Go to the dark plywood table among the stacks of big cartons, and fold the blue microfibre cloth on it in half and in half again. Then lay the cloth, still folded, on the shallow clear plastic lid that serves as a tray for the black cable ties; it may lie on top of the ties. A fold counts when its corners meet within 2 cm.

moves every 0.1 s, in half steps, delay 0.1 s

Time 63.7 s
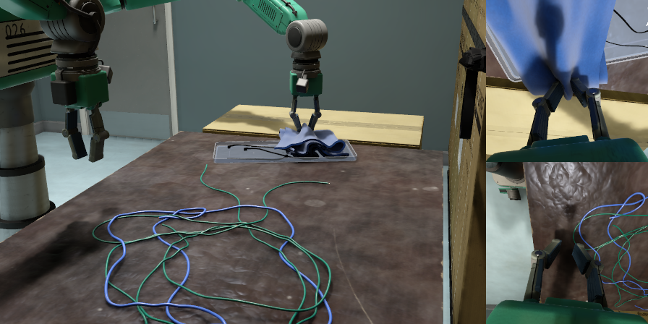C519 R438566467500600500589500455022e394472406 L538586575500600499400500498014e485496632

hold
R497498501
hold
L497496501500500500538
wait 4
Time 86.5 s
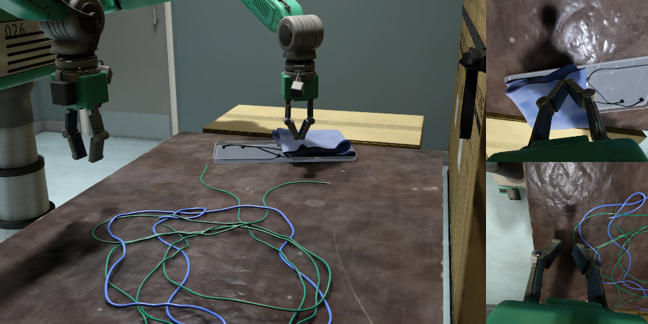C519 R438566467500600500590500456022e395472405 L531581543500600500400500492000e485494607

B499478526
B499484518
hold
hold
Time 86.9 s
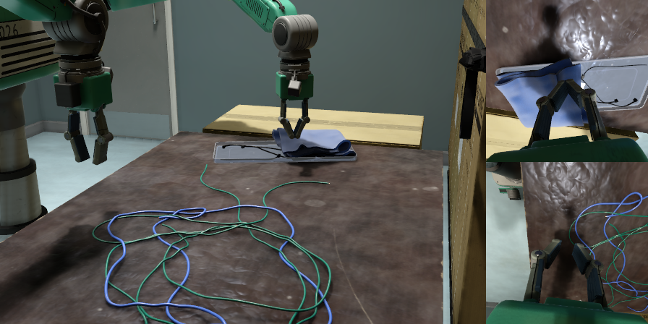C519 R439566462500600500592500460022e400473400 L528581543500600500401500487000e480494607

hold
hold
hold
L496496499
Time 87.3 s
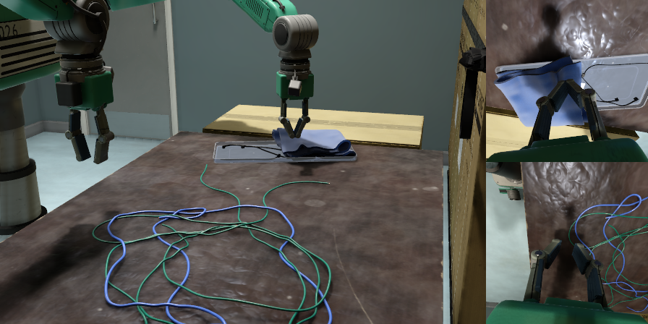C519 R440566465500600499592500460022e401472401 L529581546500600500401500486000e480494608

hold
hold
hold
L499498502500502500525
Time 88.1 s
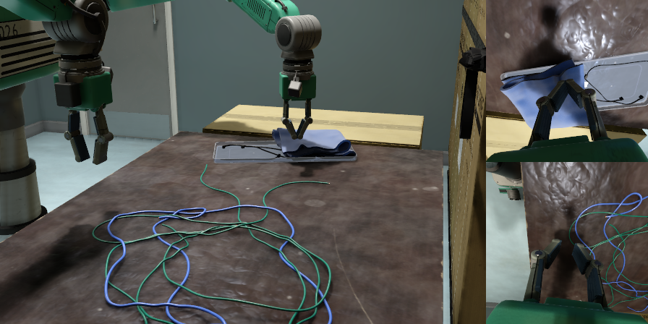C519 R440566464500600500592500460022e400472400 L531582544500600500400500496005e480496605

L510510497
L504516501
L501518503
L499516502
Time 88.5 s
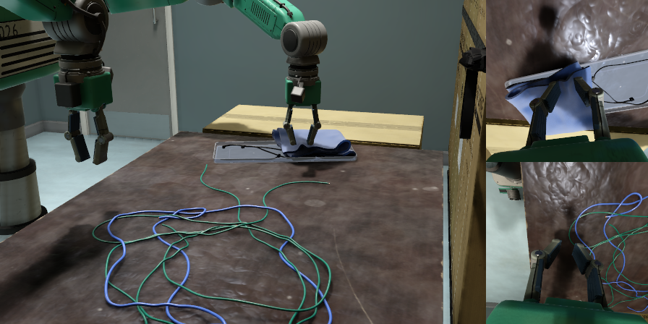C519 R440566464500600500592500460022e400472400 L533585543500600500400500500025e480500603

hold
L497500503
hold
hold
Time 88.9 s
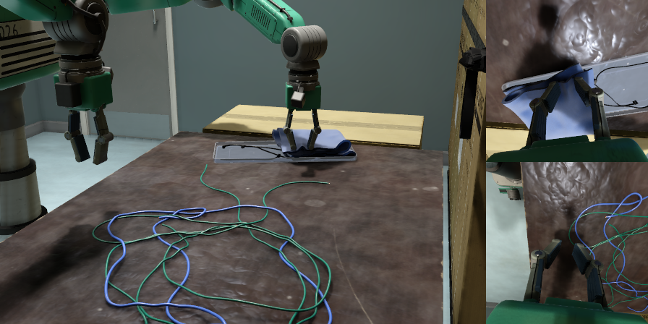C519 R440566464500600500592500460022e400472401 L533587543500600500400500500025e480500603

L499496502498502499475
hold
L497498503500500500500
L497498503
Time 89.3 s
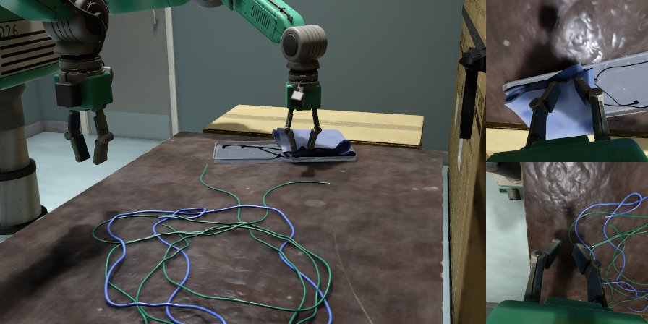C519 R440566464500600500592500460022e400472400 L533587543500600500400500501025e481500603

hold
hold
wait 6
L499490502
L502482501
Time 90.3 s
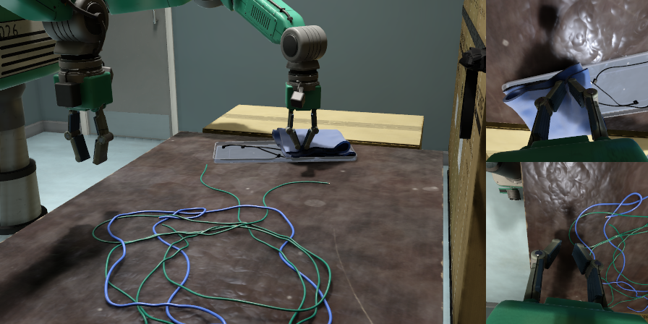C519 R440566464500600500592500460022e400472400 L533587543500600500400500501005e480500603

L507480498500496500500
L511486498500494500500
L514494496500492500500
L513498498500490500500
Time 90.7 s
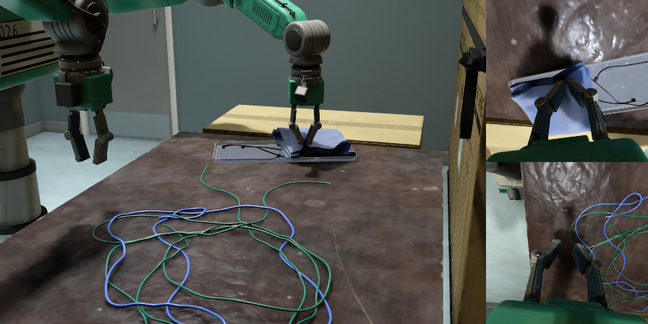C519 R440566464500600500592500460022e400472400 L535584542500600500400500498005e480500600

L506498500
L500496500499498497500
hold
L499496504
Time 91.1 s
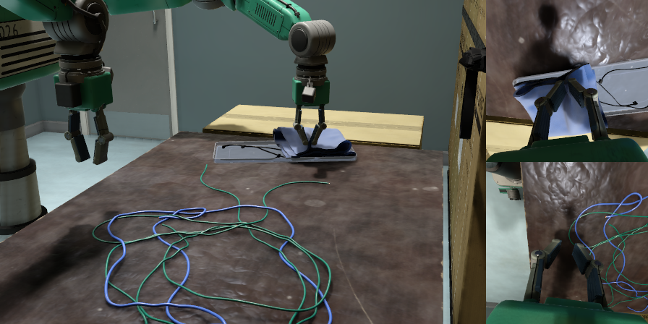C519 R440566464500600500592500460022e400472400 L537584542500600500400500494005e480501599

hold
hold
hold
L497502503
L496508505
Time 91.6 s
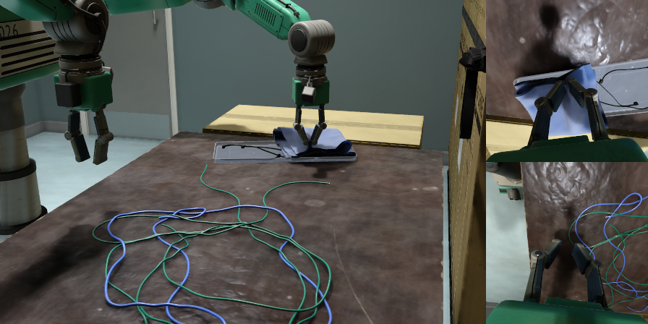C519 R440566464500600500592500460022e400472400 L537584542500600500400500494005e480501599

L498510506
L498508506
L497504503
hold
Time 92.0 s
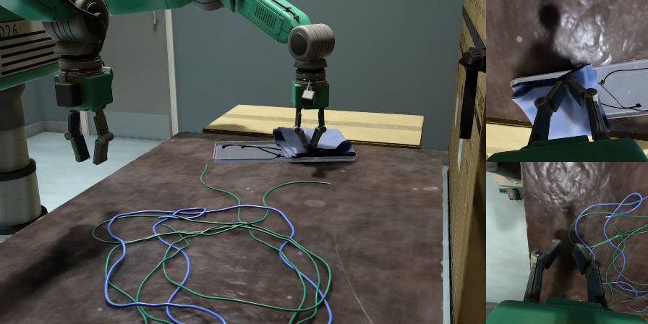C519 R440566464500600500592500460022e400472400 L537586542500600500400500494005e480502600

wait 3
L499498504500500500514
hold
hold
L497496501
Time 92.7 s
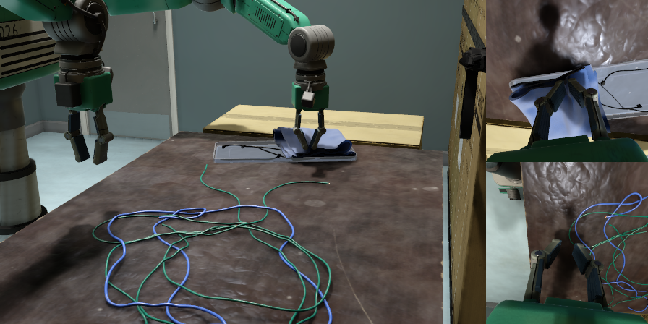C519 R440566464500600500592500460022e400472400 L537587542500600500400500494012e480502599

hold
hold
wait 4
L497496503
L497484503
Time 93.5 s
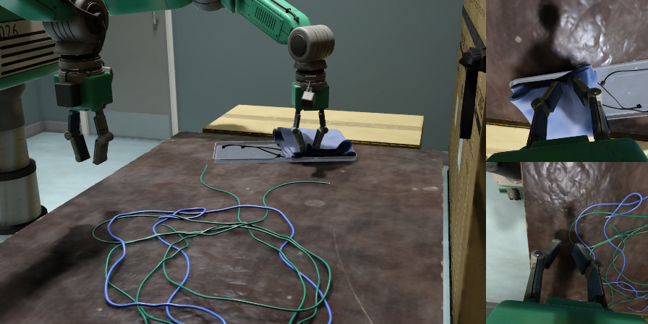C519 R440566464500600500592500460022e400472400 L537586542500600500400500494019e480502599

L497468503e500494500
L497452503e499486504
L492444506e498476506
L489440507e496474511
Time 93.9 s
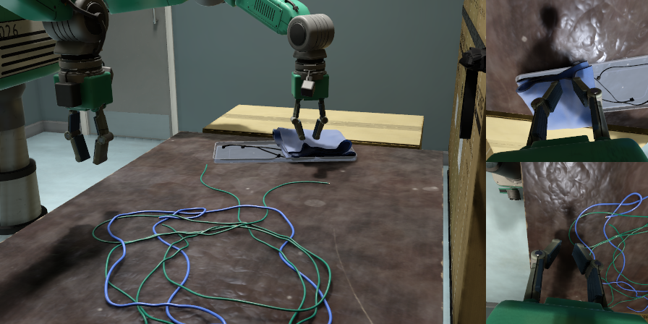C519 R440566464500600500592500460022e400472400 L536578542500600500400500494019e480497602

L487438508e497472509
L480442510
L474444512
L472452513
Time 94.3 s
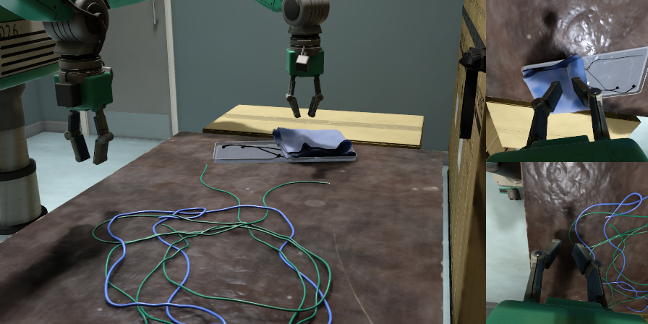C519 R440566464500600500592500460022e400472400 L533566544500600500400500494019e478488606

L474460512
L484476509
L492490504
hold
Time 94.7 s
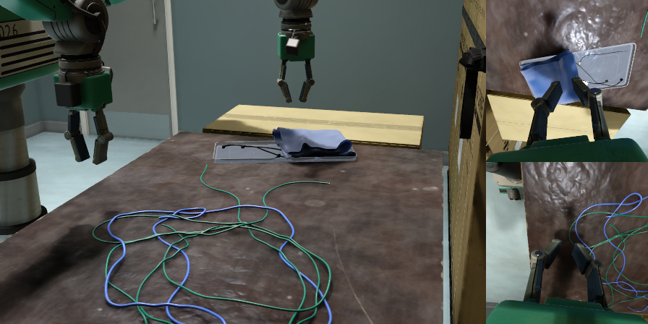C519 R440566464500600500592500460022e400472400 L529561545500600500400500494019e477484609

hold
hold
hold
hold
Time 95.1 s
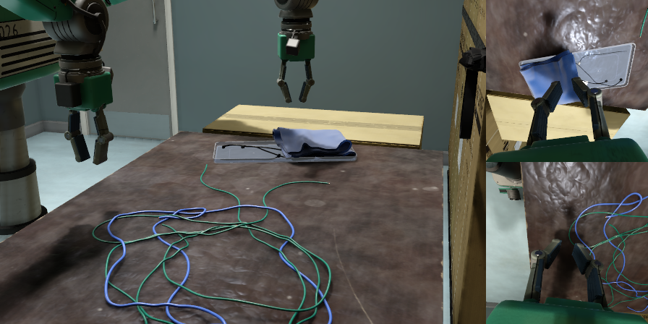C519 R440566464500600500592500460022e400472400 L529561545500600500400500494019e477484609

hold
hold
hold
hold
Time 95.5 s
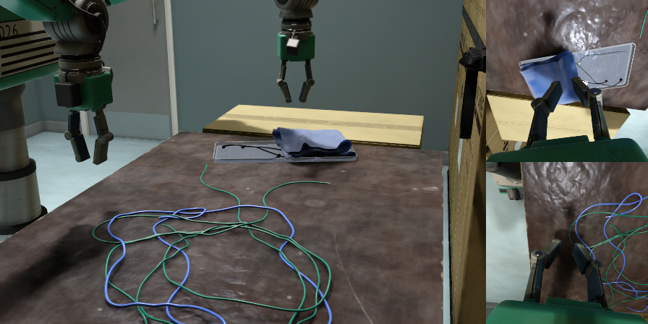C519 R440566464500600500592500460022e400472400 L529561545500600500400500494019e477484609

done
